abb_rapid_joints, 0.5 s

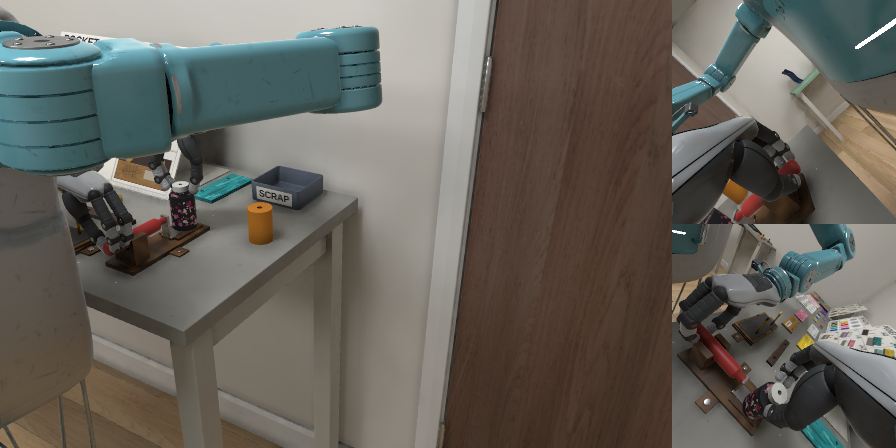R joints 99 26 -100 97 108 -48 -34, 458 2 893, 0 -1 -100, -10 99 -1, 35, tips 15 22 124, 24 72 125, 7 72 125. L joints 92 45 -119 131 44 -9 18, 305 6 850, 0 -40 -92, 1 92 -40, 18, tips 15 -31 124, 24 -63 125, 6 -64 125. Torso joints 249. Base. Camera -216 -665 1277, 78 43 -45, 49 -87 1
T_ROB_R: MoveAbsJ [99.2,26.1,-99.7,96.7,107.7,-48.1,-34.1], vmax, fine, tool0;
T_ROB_R: g_MoveTo 34.9;
T_ROB_R: Set_thumb [15.5,21.9,124.3];
T_ROB_R: Set_index [23.9,72.0,125.3];
T_ROB_R: Set_middle [6.7,71.6,124.9];
T_ROB_L: MoveAbsJ [92.1,44.6,-119.0,131.1,44.2,-8.9,18.4], vmax, fine, tool0;
T_ROB_L: g_MoveTo 17.7;
T_ROB_L: Set_thumb [15.2,-30.7,124.0];
T_ROB_L: Set_index [23.8,-63.0,125.5];
T_ROB_L: Set_middle [6.2,-63.9,125.3];
Set_torso [249.4];
Set_base [0.0,0.0,0.0];

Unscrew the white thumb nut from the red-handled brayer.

T_ROB_R: MoveAbsJ [102.0,28.8,-103.8,114.6,60.7,-47.8,44.2], vmax, fine, tool0;
T_ROB_R: g_MoveTo 35.0;
T_ROB_R: Set_thumb [15.4,22.1,124.3];
T_ROB_R: Set_middle [6.8,71.6,124.9];
T_ROB_L: MoveAbsJ [92.1,44.6,-119.1,131.0,44.2,-8.8,18.3], vmax, fine, tool0;
T_ROB_L: g_MoveTo 2.6;
T_ROB_L: Set_thumb [16.2,-42.2,120.9];
T_ROB_L: Set_index [21.9,-53.9,122.5];
T_ROB_L: Set_middle [6.2,-59.9,124.3];
